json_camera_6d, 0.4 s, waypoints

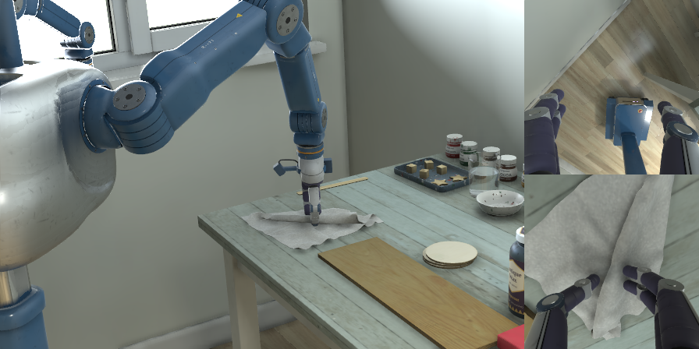R 117 89 1876, 7 91 42, -3 -41 91, 32, tips 0 -25 145, 12 24 146, -12 24 146. L -439 -123 2117, 7 94 34, 95 4 -32, 126, tips 0 75 145, 12 -74 147, -12 -74 147. Camera 759, -8 -94 -34
{"right": {"position": [0.117, 0.089, 1.876], "rotation": [-0.997, 0.081, 0.000, -0.033, -0.414, 0.910], "gripper": 0.032, "thumb": [0.000, -0.025, 0.145], "index": [0.012, 0.024, 0.146], "middle": [-0.012, 0.024, 0.146]}, "left": {"position": [-0.439, -0.123, 2.117], "rotation": [0.313, -0.345, 0.885, 0.947, 0.041, -0.319], "gripper": 0.126, "thumb": [0.000, 0.075, 0.145], "index": [0.012, -0.074, 0.147], "middle": [-0.012, -0.074, 0.147]}}

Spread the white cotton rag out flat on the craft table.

{"right": {"position": [0.118, 0.102, 1.881], "rotation": [-0.996, 0.084, 0.000, -0.035, -0.417, 0.908], "gripper": 0.032, "thumb": [0.000, -0.025, 0.146], "index": [0.012, 0.023, 0.147], "middle": [-0.012, 0.024, 0.146]}, "left": {"position": [-0.439, -0.123, 2.117], "rotation": [0.313, -0.346, 0.884, 0.947, 0.040, -0.319], "gripper": 0.126, "thumb": [0.000, 0.075, 0.145], "index": [0.012, -0.074, 0.147], "middle": [-0.012, -0.074, 0.147]}}
